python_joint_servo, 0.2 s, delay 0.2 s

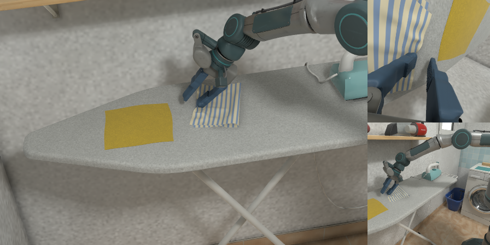R joints 59 83 34 38 39 20, 567 -699 911, 57 -19 -80, 78 -18 60, 28. Torso joints 316. Camera 722 575 1749, -8 -81 -58, -99 15 -7
arm.servo_j([1.026, 1.453, 0.596, 0.670, 0.681, 0.344])
arm.gripper.move(0.028)
torso.move(0.316)

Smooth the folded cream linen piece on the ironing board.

arm.servo_j([1.025, 1.438, 0.609, 0.694, 0.688, 0.326])
